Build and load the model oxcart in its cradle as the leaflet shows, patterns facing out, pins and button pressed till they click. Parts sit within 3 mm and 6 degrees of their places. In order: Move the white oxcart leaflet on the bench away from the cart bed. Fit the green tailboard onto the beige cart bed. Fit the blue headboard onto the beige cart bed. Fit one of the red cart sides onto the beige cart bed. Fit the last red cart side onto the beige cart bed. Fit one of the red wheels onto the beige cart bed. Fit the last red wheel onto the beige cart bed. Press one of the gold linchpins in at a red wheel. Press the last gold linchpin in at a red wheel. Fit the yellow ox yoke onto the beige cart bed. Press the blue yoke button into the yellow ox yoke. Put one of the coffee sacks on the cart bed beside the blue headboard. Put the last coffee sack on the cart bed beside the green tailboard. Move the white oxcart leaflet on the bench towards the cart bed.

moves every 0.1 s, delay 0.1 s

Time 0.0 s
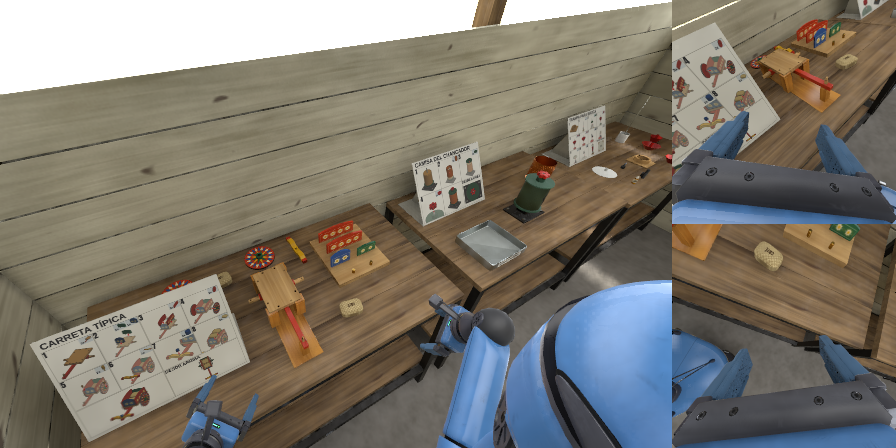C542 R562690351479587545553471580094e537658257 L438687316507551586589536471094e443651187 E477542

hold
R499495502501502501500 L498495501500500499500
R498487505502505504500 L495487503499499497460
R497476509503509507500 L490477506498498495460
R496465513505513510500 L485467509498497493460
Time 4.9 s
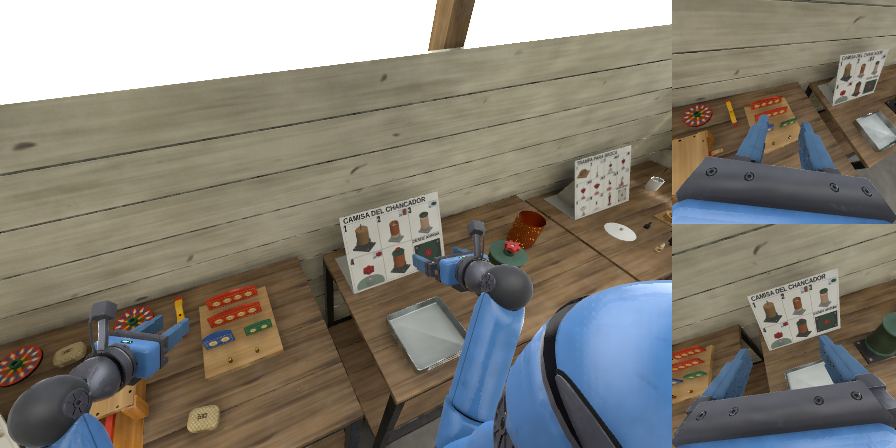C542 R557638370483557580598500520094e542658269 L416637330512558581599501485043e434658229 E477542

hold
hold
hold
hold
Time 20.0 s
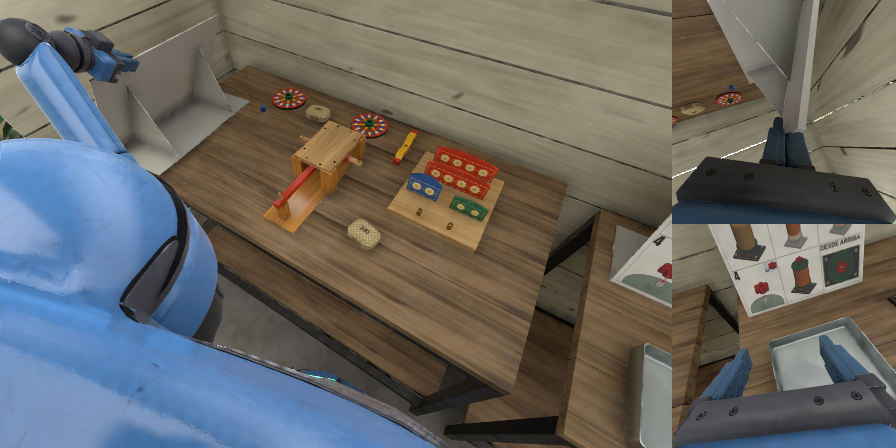C555 R646633262556557560573500432094e555653215 L378593435516555582427450547007e408608335 E532555

hold
hold
L501500500499501500529
hold
hold
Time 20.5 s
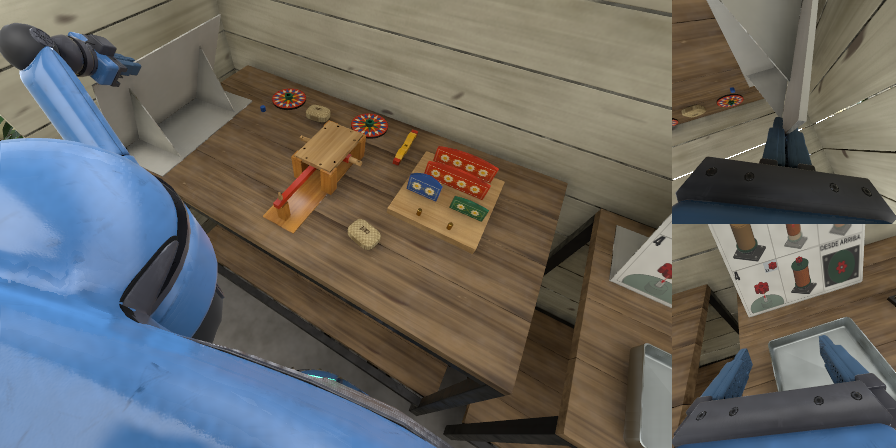C555 R646633262556557560573500432094e555653215 L378595435516555582427451548007e408609335 E532555

hold
hold
hold
hold
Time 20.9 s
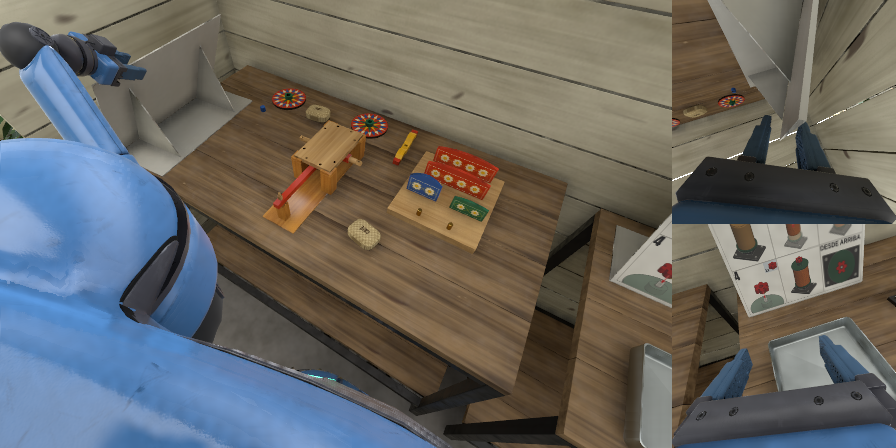C555 R646633262556557560573500432094e555653215 L378595435517556581428451549036e408608335 E532555

hold
L501493494
L502486488
L502482484
L504480483500500499500
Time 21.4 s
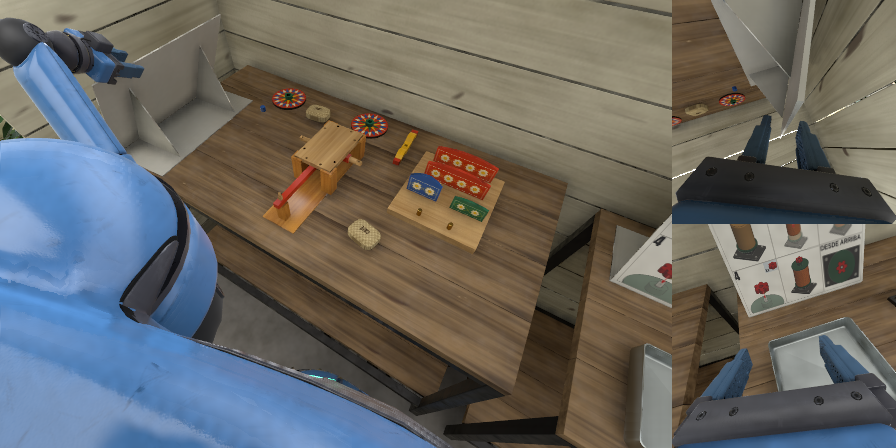C555 R646633262556557560573500432094e555653215 L378592432516556581428451549036e407608335 E532555

L514486489498499495500
L527496497496499490500
L542506505494499484500
L553512509491498480500
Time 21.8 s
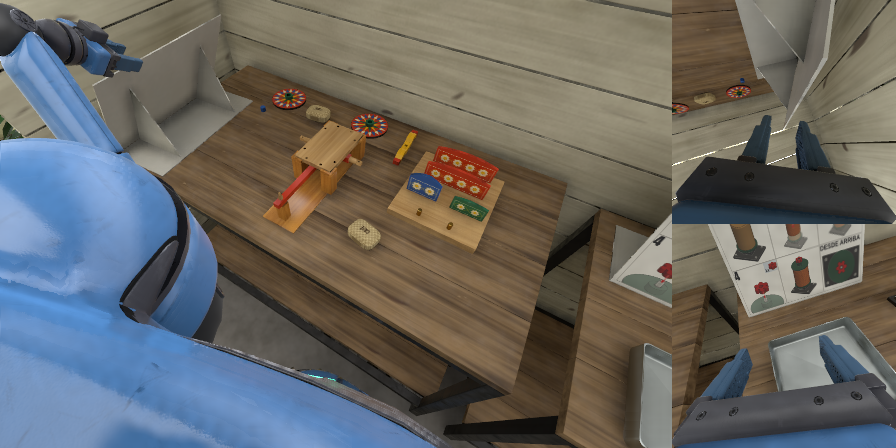C555 R646633262556557560573500432094e555653215 L385586428520557580424458549036e408609335 E532555

L560514509489498478500
L562515507488498478500
L562515504487497479500
L562514502487497480500
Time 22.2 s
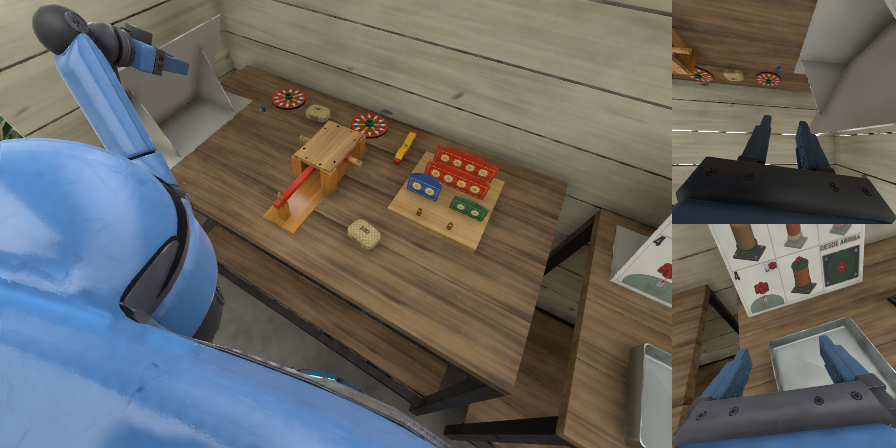C555 R646633262556557560573500432094e555653215 L410593430536561571414493550036e418612339 E532555

L563514500486497482500
L563513499484497483500
L563514496483497483500
L562514494483496484500
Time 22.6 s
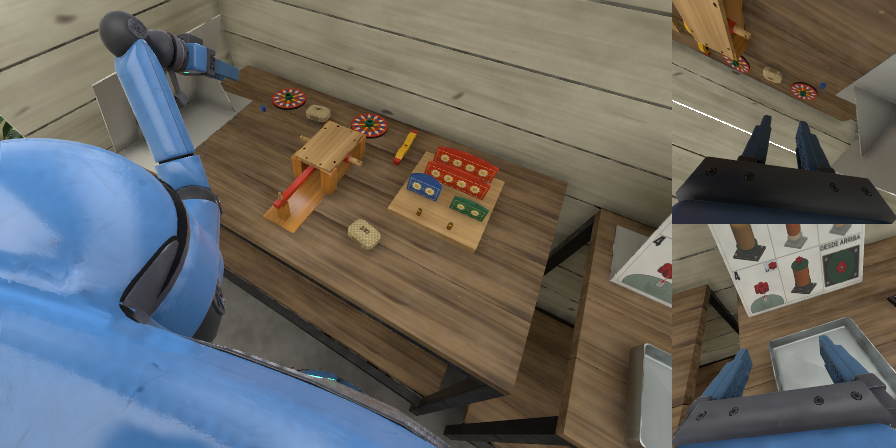C555 R646633262556557560573500432094e555653215 L438599430550564559414528543036e430617341 E532555

L562513491483496486500
L561513489482497487500
L561513488481496488500
L561513486481496489500
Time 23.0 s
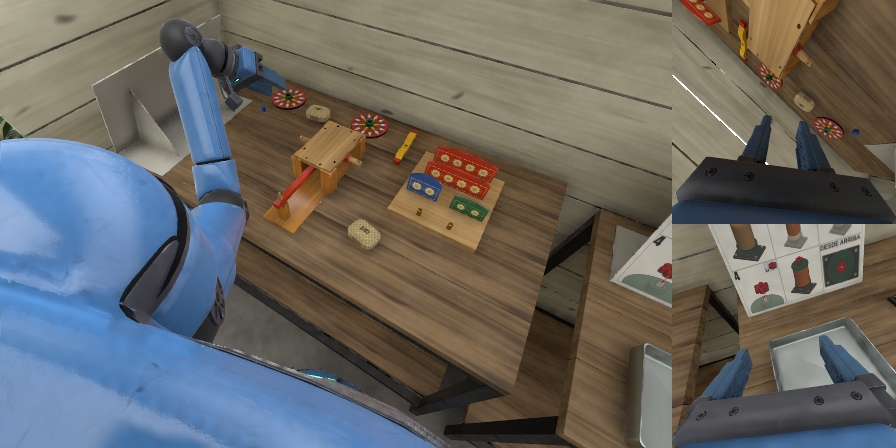C555 R646633262556557560573500432094e555653215 L466605426561566545421555526036e442620342 E532555

L560513484480496490500
L559513483480496491500
L559513481479496493500
L558512479479495494500
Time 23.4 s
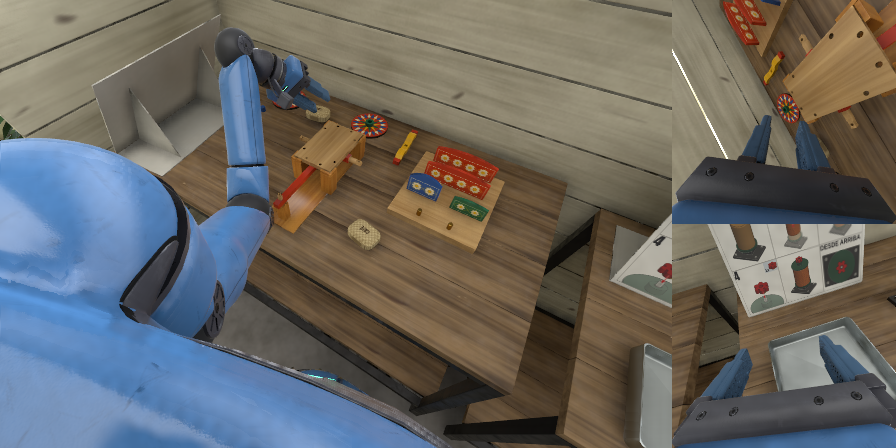C555 R646633262556557560573500432094e555653215 L493611419568568528429571501036e454623341 E532555

L558512477479495495500
L557513476478495496500
L556513474477495497500
L554513472478495498500
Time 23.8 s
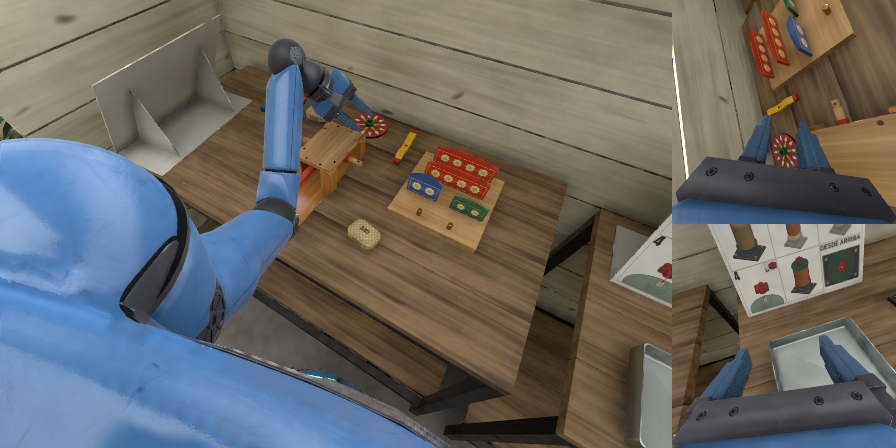C555 R646633262556557560573500432094e555653215 L519617408571570511435571472036e467624339 E532555

L554513470478495500500
L553512468477494502500
L552512466477494503500
L551513465477494504500
